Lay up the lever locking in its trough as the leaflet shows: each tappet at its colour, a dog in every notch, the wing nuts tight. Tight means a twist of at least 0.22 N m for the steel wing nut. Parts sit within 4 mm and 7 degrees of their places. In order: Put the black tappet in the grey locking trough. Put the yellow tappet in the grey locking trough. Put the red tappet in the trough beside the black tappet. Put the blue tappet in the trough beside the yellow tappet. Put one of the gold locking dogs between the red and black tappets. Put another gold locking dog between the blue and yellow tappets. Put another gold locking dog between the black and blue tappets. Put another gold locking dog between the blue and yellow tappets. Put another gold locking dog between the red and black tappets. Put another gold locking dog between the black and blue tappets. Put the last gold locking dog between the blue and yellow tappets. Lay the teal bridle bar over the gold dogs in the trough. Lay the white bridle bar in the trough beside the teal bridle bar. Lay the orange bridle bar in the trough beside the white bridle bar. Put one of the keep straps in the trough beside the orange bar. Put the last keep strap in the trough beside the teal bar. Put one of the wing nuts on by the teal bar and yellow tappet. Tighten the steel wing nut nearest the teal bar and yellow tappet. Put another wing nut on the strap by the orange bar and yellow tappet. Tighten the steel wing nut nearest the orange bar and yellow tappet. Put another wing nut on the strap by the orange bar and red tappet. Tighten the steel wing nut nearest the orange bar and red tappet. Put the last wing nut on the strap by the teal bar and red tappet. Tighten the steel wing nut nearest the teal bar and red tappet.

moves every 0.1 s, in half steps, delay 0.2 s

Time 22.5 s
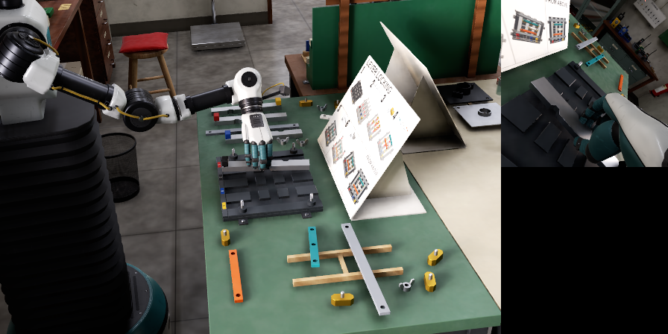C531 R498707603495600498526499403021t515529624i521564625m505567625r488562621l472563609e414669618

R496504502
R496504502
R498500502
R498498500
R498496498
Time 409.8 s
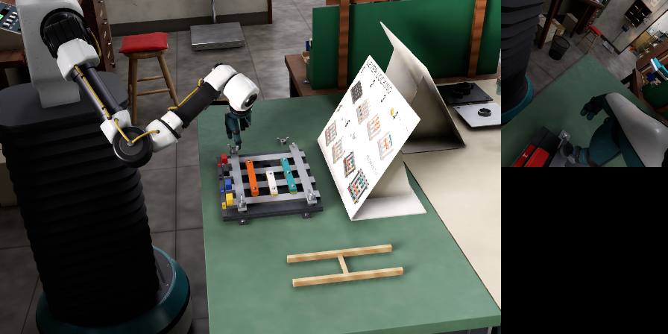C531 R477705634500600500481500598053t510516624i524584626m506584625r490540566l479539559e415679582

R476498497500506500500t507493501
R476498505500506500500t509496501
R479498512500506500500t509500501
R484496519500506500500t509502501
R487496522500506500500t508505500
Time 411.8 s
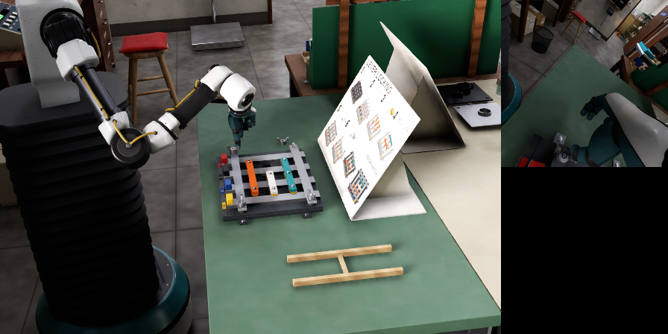C531 R480706636500600500499500600053t514516624i524584626m506584625r490540566l479539559e413680582

R482498488500506500500t501491500
R485498495t503492500
Rt505494500
Rt506496500
Rt507497500
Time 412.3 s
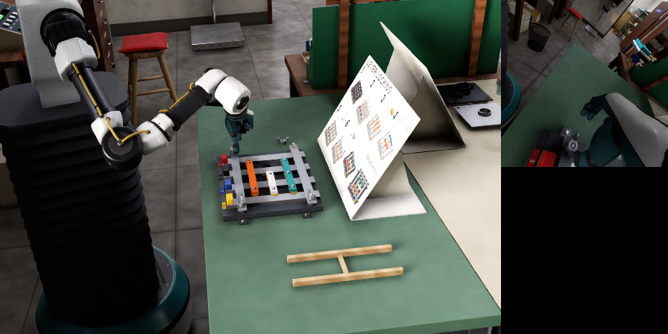C531 R478706632500600500504500600061t509509624i524584626m506584625r490540566l479539559e410675574

R496498499t507498500
Rt507499500
R494496499t506500500
R487496502500502500500t505501500
R481496504500504500500t504502500
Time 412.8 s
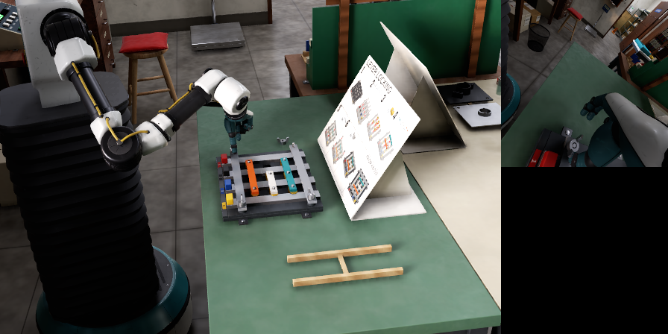C531 R478706632500600500503500600064t514506624i524584626m506584625r490540566l479539559e410675574

R478496510500506500500
R479496514500506500500t504503501
R483496521500506500500t504504501
R491498525500508500500t504505501
R497498526t503506500
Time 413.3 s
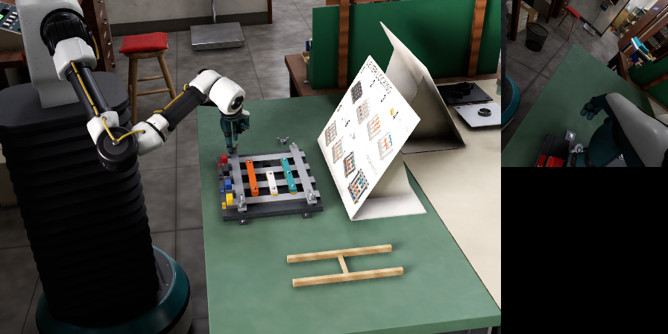C531 R475706633500600500506500600064t515505624i524584626m506584625r490540566l479539559e408674571

R505498526500506500500t502507500
R512496523500506500500t501507500
R516496520500506500500t499507500
R520496512500506500500
R521498506500506500500t497506500
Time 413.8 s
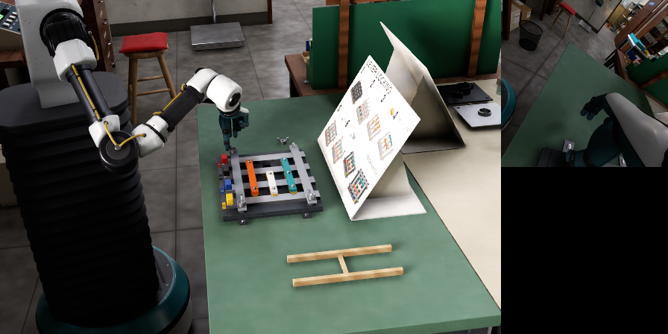C531 R475706638500600500511500599062t519507625i524584626m507584625r490540566l479539559e408680577

R523498499500506500500t496505500
R522498492t495503500
R519496488498504500500t494502500
R516496483498506500500t493500499
R508498479t493498499
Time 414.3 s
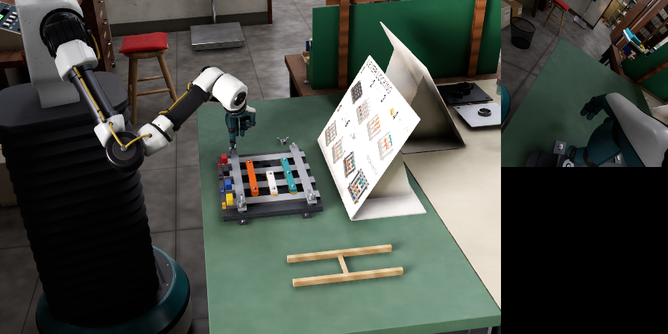C531 R479706638500600500516500599056t520513625i524584626m507584625r490540566l479539559e410682582

R501498476500504500500t493495499
R495500476500504500500t494493500
R490498480500506498500t496491500
R483500484500506500500t499490500
R477498491500506500500t501490500
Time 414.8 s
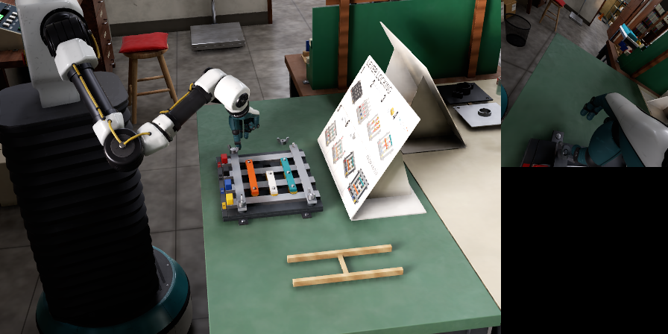C531 R482706634500600500521500598053t512516624i524584626m506584625r490540566l479539559e410678577

R476498497500506500500t503491500
R475498503t504494500
R478498510500506500500t506496500
R480498516t507498501
R485496522500506502500t508500501
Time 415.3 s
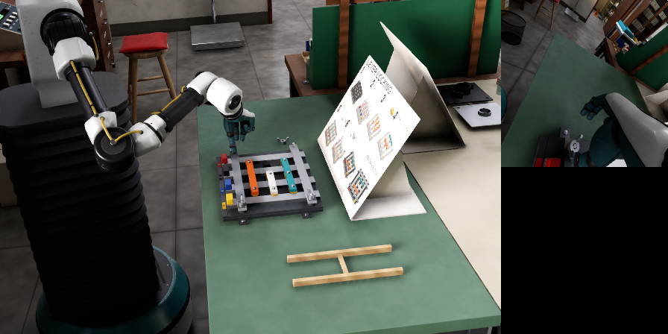C531 R478706632500600500525500597063t509506624i524584626m507584625r490540566l479539559e406673569

R491496525500506502500t508502501
R499496526500506500500t507505501
R505498524500506500500t506507501
R512498521500506500500t504508500
R517498518500506500500t502509500
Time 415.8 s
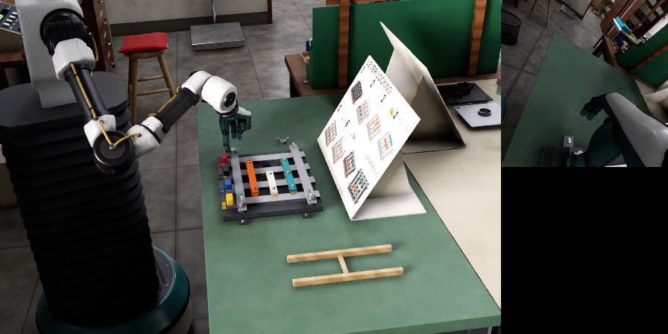C531 R476706636500600499530501595067t516502624i524584626m507584625r490540566l479539559e405679575

R520498512500506500500t500510500
R522498504500506500500t498509500
R523496497500506500500t496508500
R522496490500506498500t495506500
R517496485500504498500t493504500
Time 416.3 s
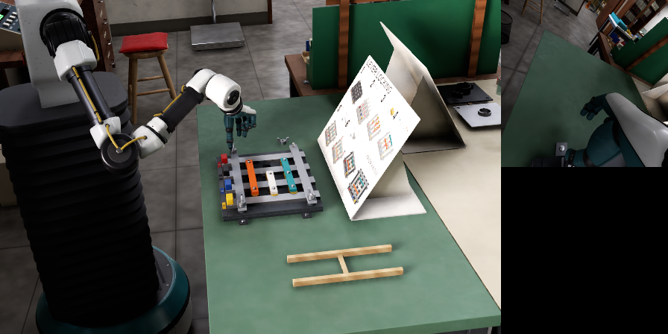C531 R480706638499600500535501594059t521510624i524584626m507584625r490540566l479539559e408683582

R512498480500504500500t493502500
R505498476500504500500t492499500
R499498477498506500500t493496499
R492498478498506500500t494494499
R485498483500506500500t496492499
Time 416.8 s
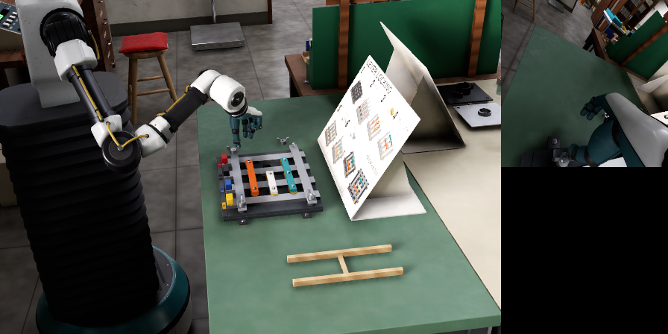C531 R484706635500600500538500592052t517517625i524584626m507584625r490540566l479539559e408680578

R480498486500504500500t498490500
R477498491500504500500t500490500
R476498499500504500500t502490501
R476498507500506500500t503492500
R479498514500506500500t505493501
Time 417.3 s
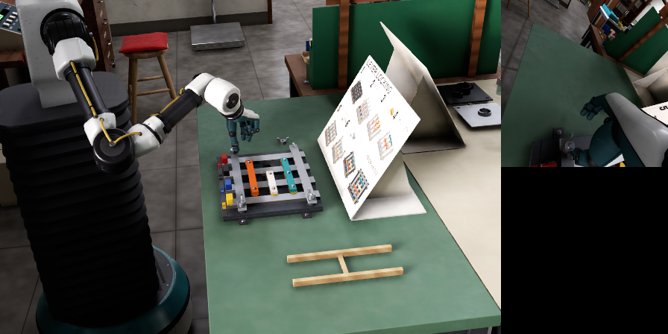C531 R481706631500600500542500591057t510512624i524584626m506584625r490540566l479539559e405674570

R482498517500506500500t506496500
Rt508498501
R492498509t508501501
Rt508503501
Rt507505500
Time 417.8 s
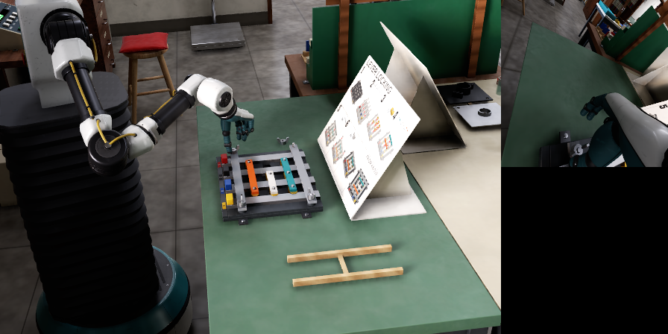C531 R478706633501600500546500589066t511503624i524584626m507584625r490540566l479539559e402675569

Rt507507500
Rt505503500i500499500m500499500
R494496499t502500500i500488500m500488500
R491496492t500499500
R489496482i500488500m500488500
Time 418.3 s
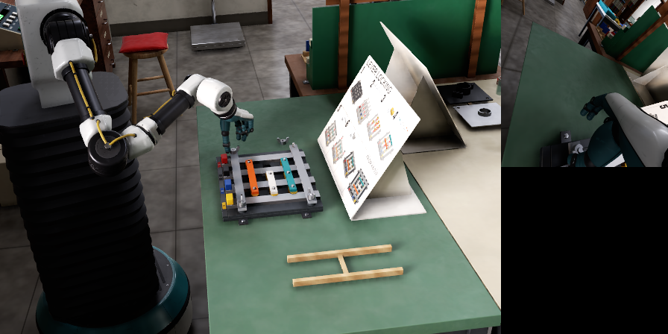C531 R478706633501600499546500589065t515504624i524584626m506584625r490540566l479539559e402675569

R490496471i500487500m500488500
R490496469500506502500t500501500i500491500
R491498474500514502500t499506500i499496499m500497499r500500499
R493500484500524502500t499513499i499493498m499494498r500500497l500501498
R496498497500534500500t501524496i499491497m499491496l500500497
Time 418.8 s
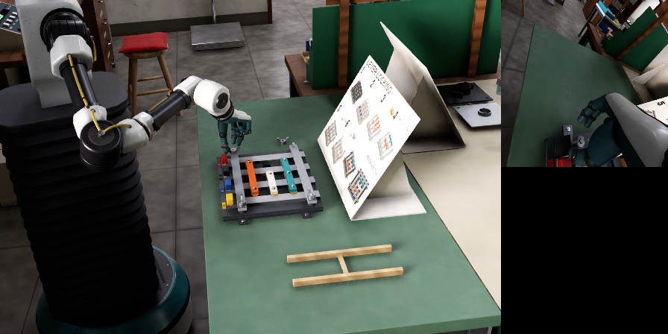C531 R476705629500600500547500588036t517514624i524565626m507566626r490540566l479539559e402663559

R499498504500540500500t501521496i499491497r500500497l501500497
R499500506500544500500t501516496i499492498m500490497r500500497l501500498
R501498504500544500500t501509498i499494499m500490497l501501498
R499498504498546500500m500489497r500500497l500500498
R502498502498546500500t502509498i500496500m499489497r500500497l500500498
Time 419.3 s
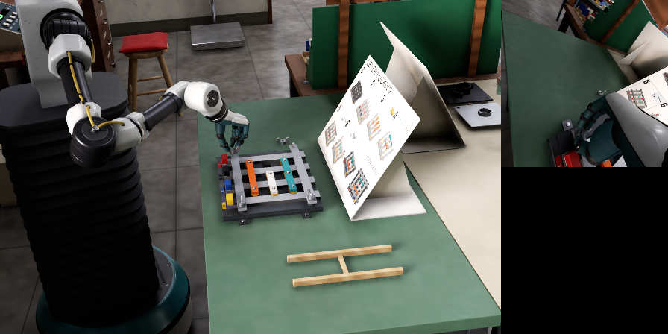C531 R475705627499600500572500569011t515531622i522554622m506560624r491540562l479539556e397664558

R500498502498546500500t502510498i500496500m499488496l500500498
R500500502500544500500t503512498i500496500m499487496r500501497l500501498
R500500502500544500500t504513497i500496500m499485495l500501498
R502500500498544500500t504510497i500498500m499486495r499501498
R500502502498546502500t505506499i500501501m498488496r499501499l500501499
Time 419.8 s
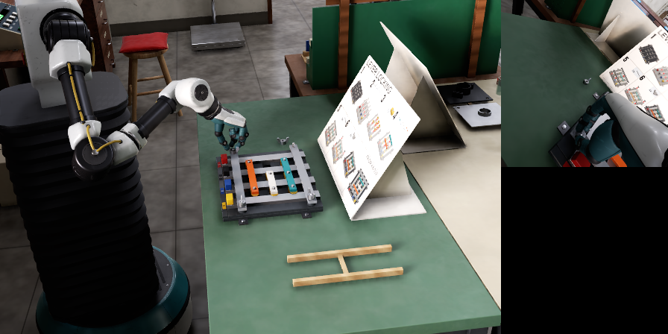C531 R476705627500600501592500539007t513532623i522547622m507560626r491540558l479540553e391684574

R500502502498546502500t505503499i501504501m498489496
R500502500500546502500t506502500i501505502m498490497r500502499
R500502498498538502500t506501501m499491497r500501500l500500501
R498502498498528502500t506500500i501503501m499492497r500500502l500500502
R496502497498520502500t506501500m499493497r500499503l500499503
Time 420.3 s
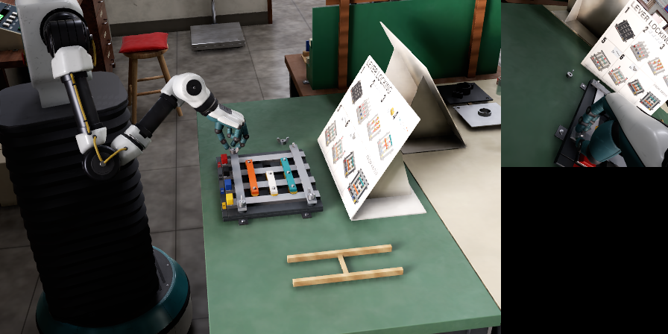C531 R476705627500600501600500507011t511529623i523549623m507560627r490542556l478541551e389696595

R496504497498516502500t505502500i500499501m499491498r500499504l501499503
R496502497498516502500i500499501r500499503l501499503
R496502497498516500500r500500503
R496504497500516500500t506502501m498492497l500500502
R496504497500516502500r500500502
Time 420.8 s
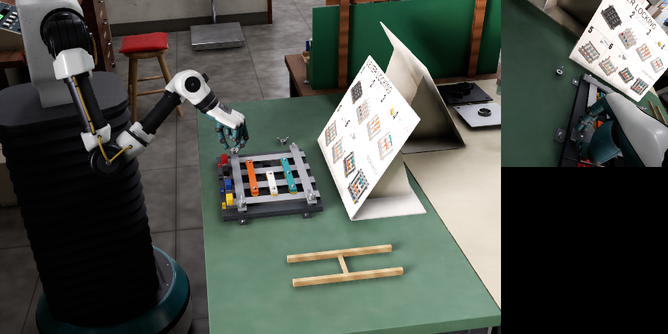C531 R477705627500600500599500489014t509526624i523551625m509560628r490541561l479540555e390700606

R495504497498516502500l500500502
R495504497498516502500r500499502
R495504495498516502500
R497502493498516502500
R495502493498524502500
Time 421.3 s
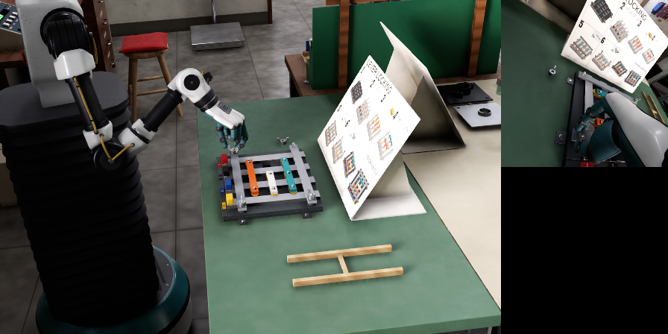C531 R477705628500600501597500477016t513524625i523551625m509560628r490541563l479540558e389701613

R495502493498534502500
R495502493498542502500
R496502491498544502500
R494502491498538502500t500502499i500508500m497500497
R492502490497528504500t500505500i500511501m498502498r500500502l500500501
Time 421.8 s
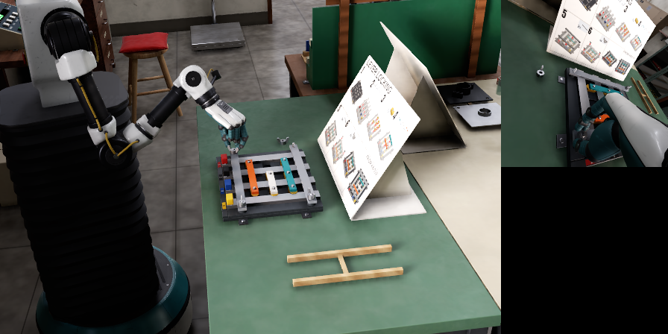C531 R478705628501600501590500456013t515527625i523551625m509560628r490540564l479540558e391702623

R496496499500498500500m498502498
Ri500504500m498500498
Rm497499498l500499501
Rm497498498
hold
